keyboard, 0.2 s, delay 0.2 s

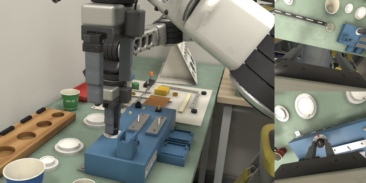R -51 360 770, 0 100 0, 37 0 93, 27. L -34 149 477, 0 100 0, 31 0 95, 110. Base. Camera 1261, 1 32 95, 100 -4 0

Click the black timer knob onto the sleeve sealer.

R> f2 x10
